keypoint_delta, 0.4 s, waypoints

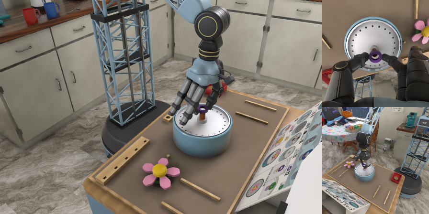R 118 516 725, -6 100 -4, -83 -7 -55, 32, tips 0 -29 176, 30 103 173, 0 27 178, -30 103 173. Camera 666, -2 58 82, 100 4 0

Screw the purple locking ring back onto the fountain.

R501506501488498492511500508t500508498i500505496m500488497r500505496
